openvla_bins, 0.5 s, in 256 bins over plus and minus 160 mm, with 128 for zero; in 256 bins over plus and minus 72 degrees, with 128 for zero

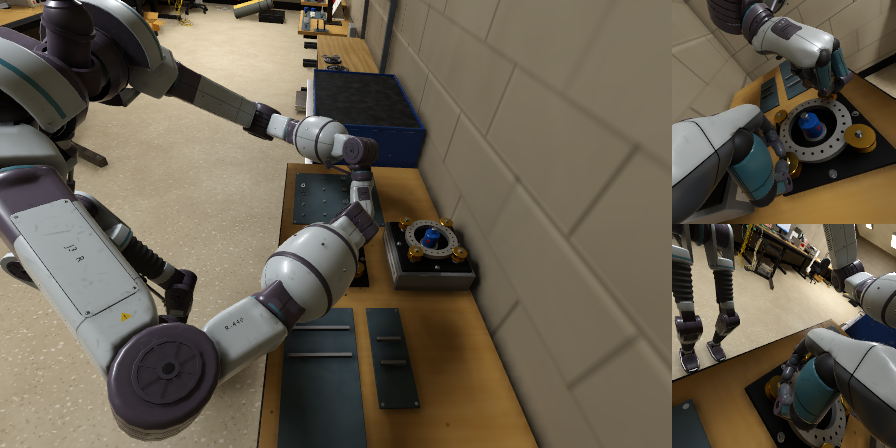R -59 108 922, -9 75 65, -53 -59 61, 0, tips 25 43 134, 28 70 135, 9 56 78. L 59 31 1022, -8 74 67, -21 -67 72, 0, tips 23 -44 133, 27 -71 135, 9 -55 79. Base. Camera 1554, 8 -74 -66

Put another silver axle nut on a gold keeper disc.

130 129 127 121 184 179 0 128 128 128 128 128 128 128 128 128 126 130 126 121 185 178 0 128 128 128 128 128 128 128 128 128 128 128 128
